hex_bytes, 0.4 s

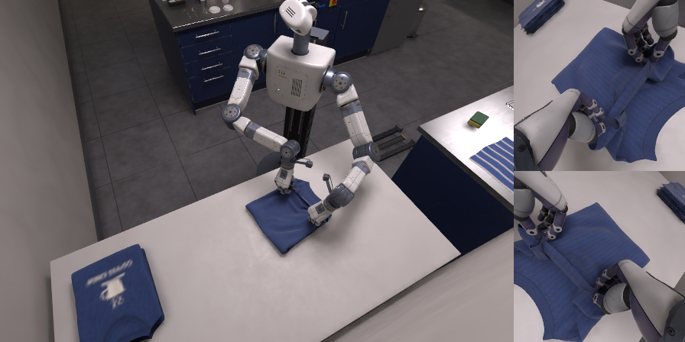R 160 1127 714, 31 94 15, -53 30 -79, 2, tips 16 42 122, 21 58 125, 4 59 125, -13 54 122, -27 56 109. L 271 1129 576, 24 94 22, 91 -30 28, 1, tips 16 -41 123, 22 -56 126, 4 -57 125, -12 -52 122, -28 -54 110. Base. Camera 1183, 0 81 59, 100 0 0

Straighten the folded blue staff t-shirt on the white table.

8017EC7F7800800800FFF8008008008008008008008008008008008008008008007FB80C7EC800800800FFF7FF7F380280080080080780C8008008008007FF812800800800800
